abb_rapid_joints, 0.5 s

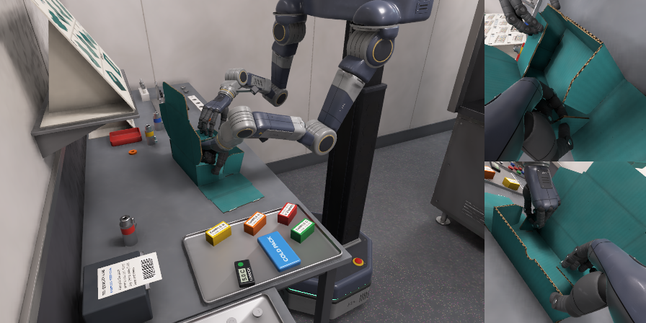R joints 79 19 -93 117 31 -57 -11, 463 -90 79, 30 19 -93, 78 51 36, 46, tips 18 25 125, 20 84 127, 4 89 125, -13 94 122, -28 92 108. L joints -7 33 12 77 32 -92 -94, 559 96 35, 35 0 -94, 0 100 0, 0, tips 14 -36 106, 20 -50 106, 7 -46 62, -10 -43 56, -22 -42 51. Torso joints 604. Base. Camera 840 926 570, -37 -79 -50, -89 44 -4
T_ROB_R: MoveAbsJ [79.2,19.1,-93.4,116.9,30.7,-56.9,-11.0], vmax, fine, tool0;
T_ROB_R: g_MoveTo 46.3;
T_ROB_R: Set_thumb [17.5,25.3,125.0];
T_ROB_R: Set_index [20.1,84.1,127.1];
T_ROB_R: Set_middle [3.8,89.1,125.1];
T_ROB_R: Set_ring [-12.8,93.6,121.8];
T_ROB_R: Set_little [-27.5,92.4,108.1];
T_ROB_L: MoveAbsJ [-7.5,33.3,11.6,77.4,32.0,-92.3,-93.9], vmax, fine, tool0;
T_ROB_L: g_MoveTo 0.0;
T_ROB_L: Set_thumb [14.2,-35.8,106.0];
T_ROB_L: Set_index [19.8,-50.0,105.5];
T_ROB_L: Set_middle [6.5,-45.8,62.0];
T_ROB_L: Set_ring [-10.2,-43.0,55.9];
T_ROB_L: Set_little [-22.0,-41.9,50.6];
Set_torso [603.9];
Set_base [0.0,0.0,0.0];

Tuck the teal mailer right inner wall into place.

T_ROB_R: MoveAbsJ [66.6,23.8,-83.6,114.0,31.9,-61.6,-6.8], vmax, fine, tool0;
T_ROB_R: g_MoveTo 22.6;
T_ROB_R: Set_thumb [15.7,28.0,122.5];
T_ROB_R: Set_index [20.6,71.7,124.7];
T_ROB_R: Set_middle [4.4,74.5,124.3];
T_ROB_R: Set_ring [-12.8,71.7,121.8];
T_ROB_R: Set_little [-27.0,73.4,108.8];
T_ROB_L: MoveAbsJ [-7.4,33.1,11.6,76.2,31.9,-91.8,-94.4], vmax, fine, tool0;
T_ROB_L: g_MoveTo 0.2;
T_ROB_L: Set_thumb [17.4,-53.5,96.5];
T_ROB_L: Set_index [22.8,-35.8,94.4];
T_ROB_L: Set_middle [6.5,-45.2,63.2];
T_ROB_L: Set_ring [-10.6,-42.5,55.6];
T_ROB_L: Set_little [-21.3,-41.1,51.3];
Set_torso [603.0];
Set_base [0.1,0.1,0.0];
